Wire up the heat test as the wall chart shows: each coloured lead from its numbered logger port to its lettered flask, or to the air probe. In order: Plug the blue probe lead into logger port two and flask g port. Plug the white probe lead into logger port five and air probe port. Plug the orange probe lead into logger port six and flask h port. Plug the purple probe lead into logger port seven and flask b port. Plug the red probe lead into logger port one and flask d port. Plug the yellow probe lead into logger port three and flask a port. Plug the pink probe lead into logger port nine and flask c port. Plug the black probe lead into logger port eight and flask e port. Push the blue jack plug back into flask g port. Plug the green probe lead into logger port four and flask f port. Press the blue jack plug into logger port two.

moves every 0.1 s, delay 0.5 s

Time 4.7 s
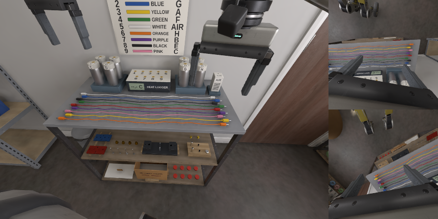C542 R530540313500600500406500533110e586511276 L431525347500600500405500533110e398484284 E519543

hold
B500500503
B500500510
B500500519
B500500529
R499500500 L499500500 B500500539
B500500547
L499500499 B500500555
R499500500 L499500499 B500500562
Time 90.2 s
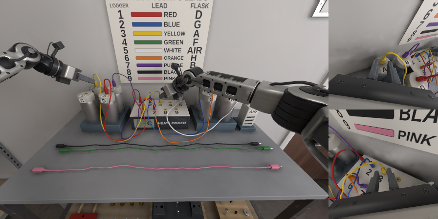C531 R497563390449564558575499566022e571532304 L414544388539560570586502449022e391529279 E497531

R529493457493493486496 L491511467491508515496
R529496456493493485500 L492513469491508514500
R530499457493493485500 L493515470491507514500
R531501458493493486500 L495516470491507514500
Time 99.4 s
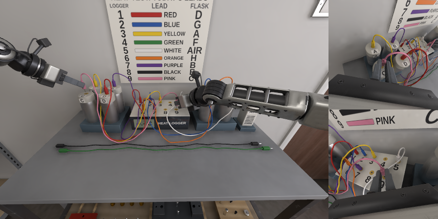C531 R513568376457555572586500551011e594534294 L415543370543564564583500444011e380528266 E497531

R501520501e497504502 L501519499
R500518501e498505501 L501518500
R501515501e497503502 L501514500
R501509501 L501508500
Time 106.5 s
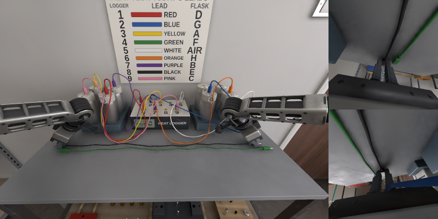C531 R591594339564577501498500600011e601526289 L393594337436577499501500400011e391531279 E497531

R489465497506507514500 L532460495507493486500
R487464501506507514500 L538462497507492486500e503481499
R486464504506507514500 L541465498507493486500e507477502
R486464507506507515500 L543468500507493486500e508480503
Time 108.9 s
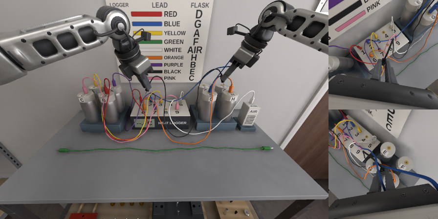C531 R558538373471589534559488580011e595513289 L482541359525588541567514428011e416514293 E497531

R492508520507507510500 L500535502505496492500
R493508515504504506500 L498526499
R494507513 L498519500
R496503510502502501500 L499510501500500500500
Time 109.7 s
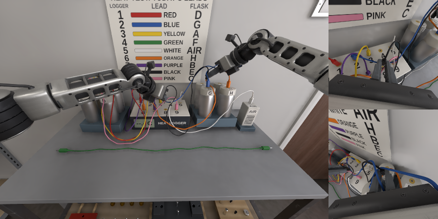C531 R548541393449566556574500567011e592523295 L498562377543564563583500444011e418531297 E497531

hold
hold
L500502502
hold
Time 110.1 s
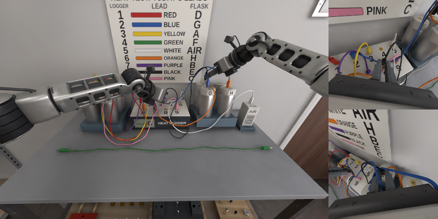C531 R548542394449565556574500567011e591523295 L498564377543564563583500444011e418533297 E497531

L500502502
hold
hold
hold
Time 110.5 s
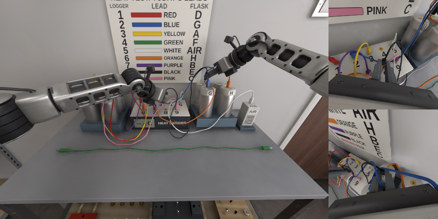C531 R548542394449565556574500567011e591523295 L498564377543564563583500444011e418533297 E497531

hold
hold
hold
hold
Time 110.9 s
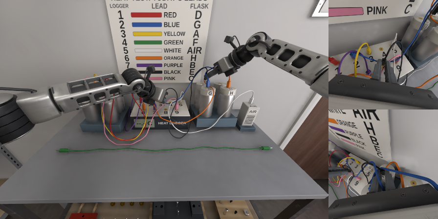C531 R548542394449565556574500567011e591523295 L498565377543564563583500444011e418533297 E497531

hold
hold
hold
hold
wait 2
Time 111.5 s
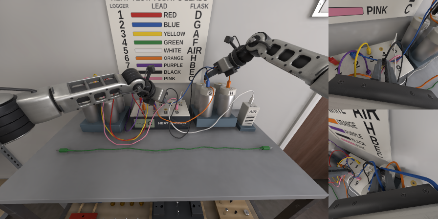C531 R548542394449565556574500567011e591523295 L498565377543564563583500444011e418533297 E497531

hold
hold
hold
hold
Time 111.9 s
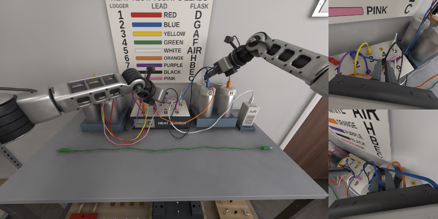C531 R548542394449565556574500567011e591523295 L498565377543564563583500444011e418533297 E497531

hold
hold
hold
hold
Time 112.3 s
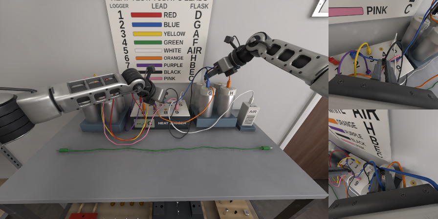C531 R548542394449565556574500567011e591523295 L498565377543564563583500444011e418533297 E497531

hold
hold
hold
hold
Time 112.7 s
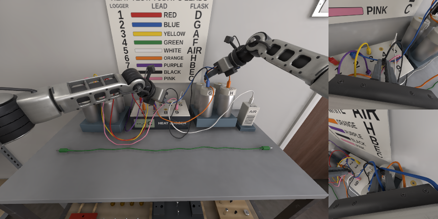C531 R548542394449565556574500567011e591523295 L498565377543564563583500444011e418533297 E497531

hold
hold
hold
hold
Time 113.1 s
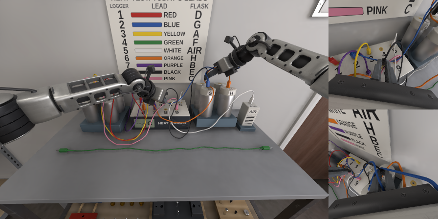C531 R548542394449565556574500567011e591523295 L498565377543564563583500444011e418533297 E497531

hold
hold
hold
hold
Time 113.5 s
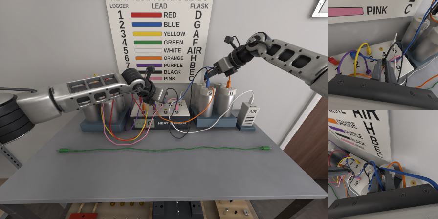C531 R548542394449565556574500567011e591523295 L498565377543564563583500444011e418533297 E497531

hold
hold
hold
hold
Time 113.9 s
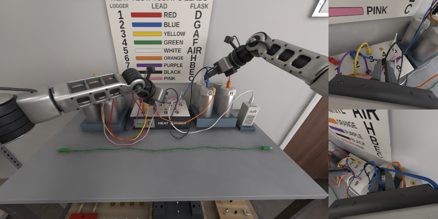C531 R548542394449565556574500567011e591523295 L498565377543564563583500444011e418533297 E497531

hold
hold
hold
hold
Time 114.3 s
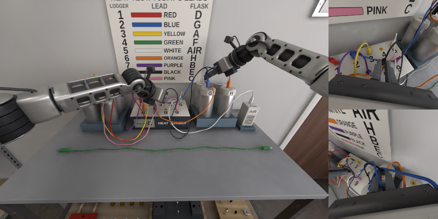C531 R548542394449565556574500567011e591523295 L498565377543564563583500444011e418533297 E497531

hold
hold
hold
hold
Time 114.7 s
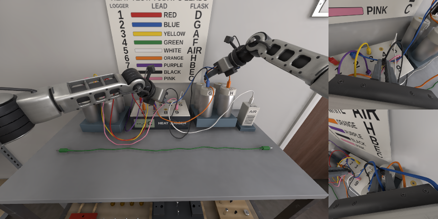C531 R548542394449565556574500567011e591523295 L498565377543564563583500444011e418533297 E497531

hold
hold
hold
hold
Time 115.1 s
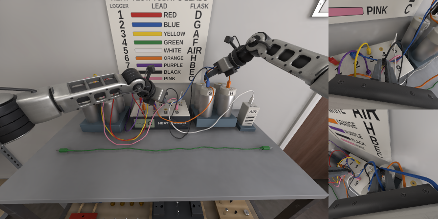C531 R548542394449565556574500567011e591523295 L498565377543564563583500444011e418533297 E497531

hold
hold
hold
hold
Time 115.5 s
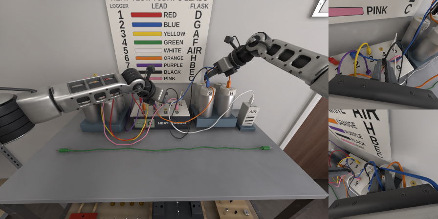C531 R548542394449565556574500567011e591523295 L498565377543564563583500444011e418533297 E497531

hold
hold
hold
hold
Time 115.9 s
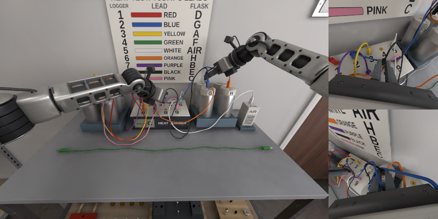C531 R548542394449565556574500567011e591523295 L498565377543564563583500444011e418533297 E497531

hold
hold
hold
hold
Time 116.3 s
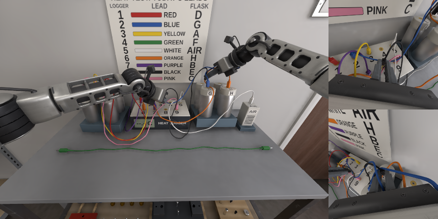C531 R548542394449565556574500567011e591523295 L498565377543564563583500444011e418533297 E497531

hold
hold
hold
hold
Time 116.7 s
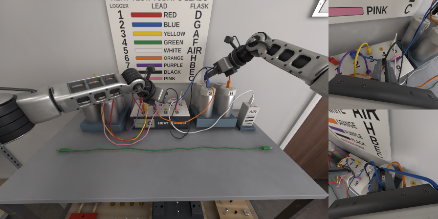C531 R548542394449565556574500567011e591523295 L498565377543564563583500444011e418533297 E497531

hold
hold
hold
hold
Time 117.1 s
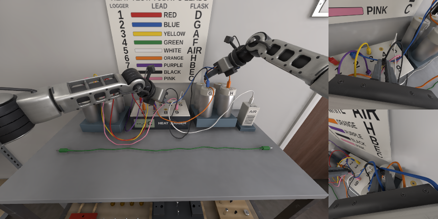C531 R548542394449565556574500567011e591523295 L498565377543564563583500444011e418533297 E497531

hold
hold
hold
hold
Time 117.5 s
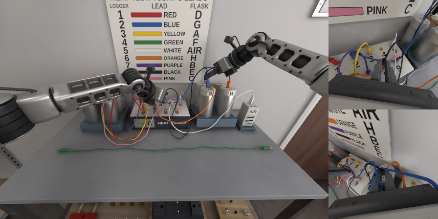C531 R548542394449565556574500567011e591523295 L498565377543564563583500444011e418533297 E497531

hold
hold
hold
hold
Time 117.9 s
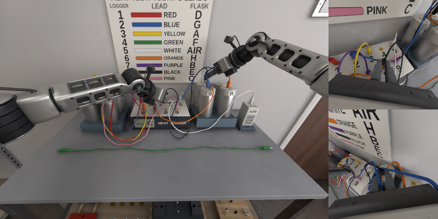C531 R548542394449565556574500567011e591523295 L498565377543564563583500444011e418533297 E497531

hold
hold
hold
hold
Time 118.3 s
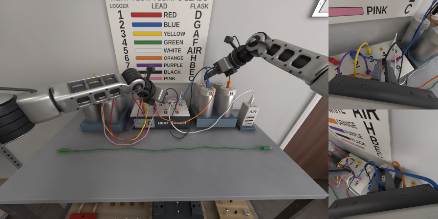C531 R548542394449565556574500567011e591523295 L498565377543564563583500444011e418533297 E497531

hold
hold
hold
hold
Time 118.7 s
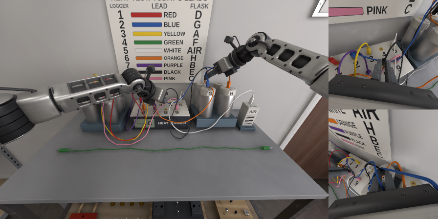C531 R548542394449565556574500567011e591523295 L498565377543564563583500444011e418533297 E497531

hold
hold
hold
hold
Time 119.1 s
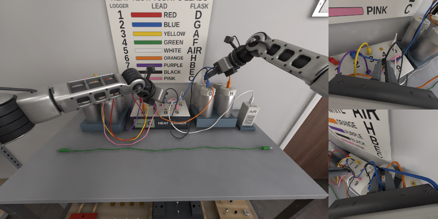C531 R548542394449565556574500567011e591523295 L498565377543564563583500444011e418533297 E497531

hold
hold
hold
hold
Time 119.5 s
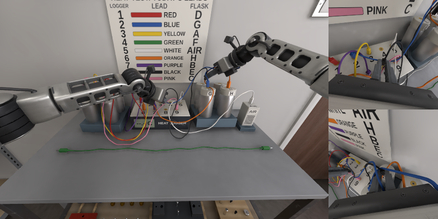C531 R548542394449565556574500567011e591523295 L498565377543564563583500444011e418533297 E497531

hold
hold
hold
hold
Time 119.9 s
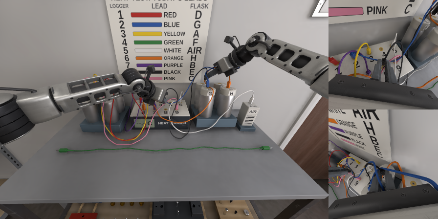C531 R548542394449565556574500567011e591523295 L498565377543564563583500444011e418533297 E497531

hold
hold
hold
hold
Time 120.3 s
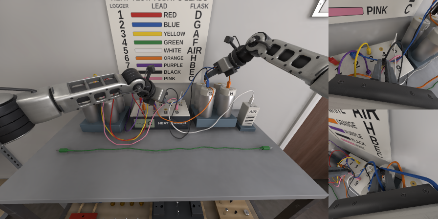C531 R548542394449565556574500567011e591523295 L498565377543564563583500444011e418533297 E497531

hold
hold
hold
hold
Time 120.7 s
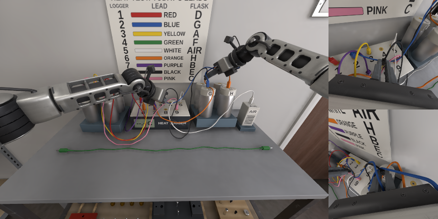C531 R548542394449565556574500567011e591523295 L498565377543564563583500444011e418533297 E497531

hold
hold
hold
hold
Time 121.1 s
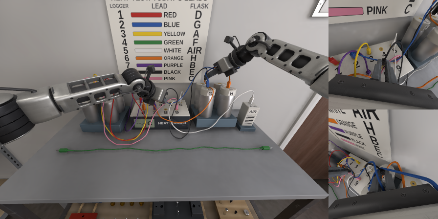C531 R548542394449565556574500567011e591523295 L498565377543564563583500444011e418533297 E497531

hold
hold
hold
hold
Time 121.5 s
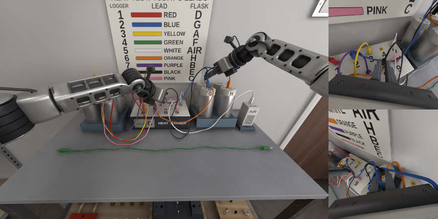C531 R548542394449565556574500567011e591523295 L498565377543564563583500444011e418533297 E497531

hold
hold
hold
hold
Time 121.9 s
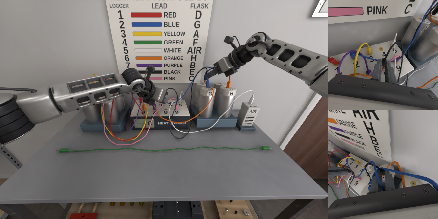C531 R548542394449565556574500567011e591523295 L498565377543564563583500444011e418533297 E497531

hold
hold
hold
hold
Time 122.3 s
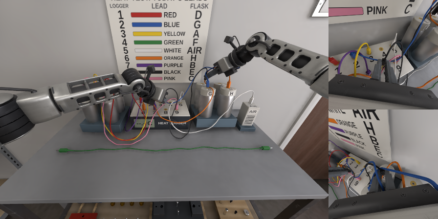C531 R548542394449565556574500567011e591523295 L498565377543564563583500444011e418533297 E497531

hold
hold
hold
hold
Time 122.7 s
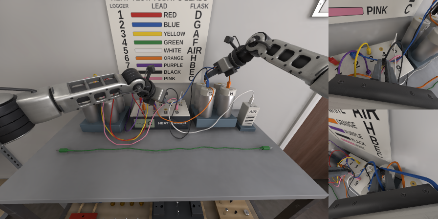C531 R548542394449565556574500567011e591523295 L498565377543564563583500444011e418533297 E497531

hold
hold
hold
hold
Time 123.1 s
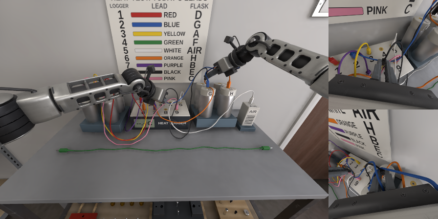C531 R548542394449565556574500567011e591523295 L498565377543564563583500444011e418533297 E497531

hold
R499500505
R499500503
R500499502
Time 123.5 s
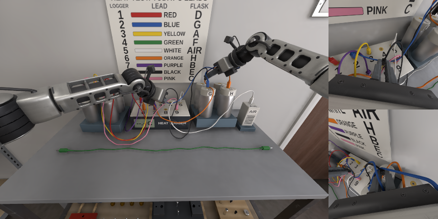C531 R548542394449565556574500567011e591523295 L498565377543564563583500444011e418533297 E497531

R500499501
R500498499
R500498498
R501498498
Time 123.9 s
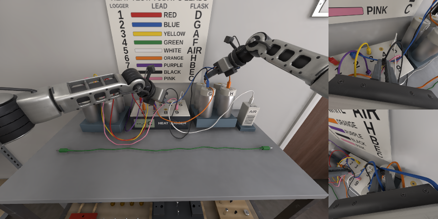C531 R548542394449565556574500567011e591523295 L498565377543564563583500444011e418533297 E497531

R500498498
R501497498
R501496498
R501495499
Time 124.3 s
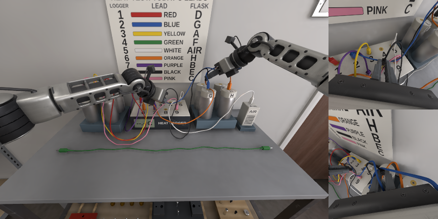C531 R548542391449565556574500567011e594524293 L498565377543564563583500444011e418533297 E497531

R500494499
R500495498
R501496497
R501497497
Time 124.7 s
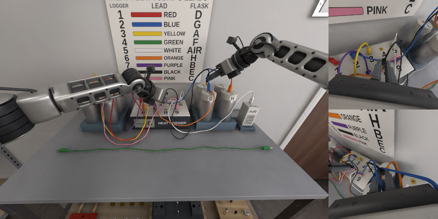C531 R548543388450566556574500567011e597524291 L498565377543564563583500444011e418533297 E497531

R500497498
R500497499
hold
R500498500
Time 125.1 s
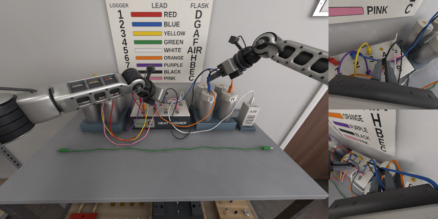C531 R549542386450565557575500566011e600524289 L498565377543564563583500444011e418533297 E497531

hold
hold
hold
hold
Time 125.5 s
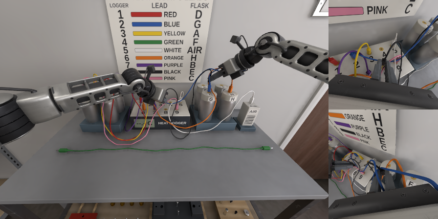C531 R549542384450565557575500566011e602524287 L498565377543564563583500444011e418533297 E497531

hold
L502504497
L505507495
L504508497
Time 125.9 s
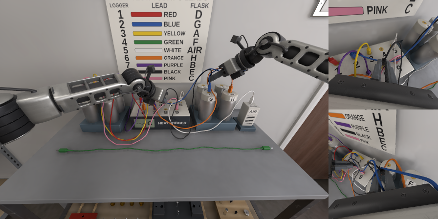C531 R549541384450565557575500566011e602524287 L498565377543564563583500444011e418533297 E497531

L502508499
L500508500
L500509501
L500511501
L499515501
